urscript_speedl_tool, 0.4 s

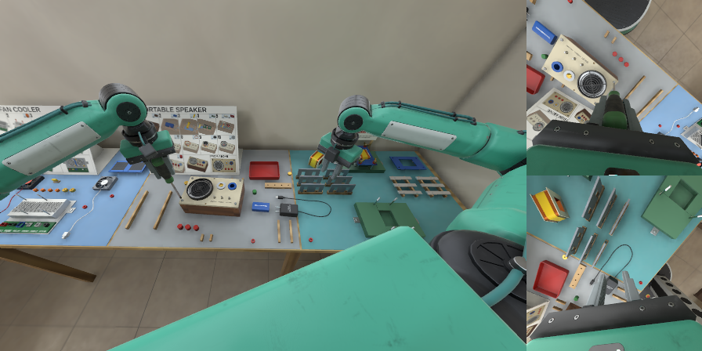R 222 434 397, 0 100 0, 64 0 -77, 30. L -295 390 354, 0 100 -1, -90 -1 -43, 29. Base. Head -20 49. Camera 622, 0 75 66, 100 0 0

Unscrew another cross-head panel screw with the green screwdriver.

speedl(in_tool([0.000, 0.000, 0.000, 0.00, 0.00, 0.00]), a=5) # right
rq_move(186) # right
speedl(in_tool([0.002, 0.003, 0.002, -0.02, 0.00, 1.10]), a=5) # left
rq_move(255) # left
set_base([0.000, 0.000, 0.000])
set_head([0.00, 0.00])
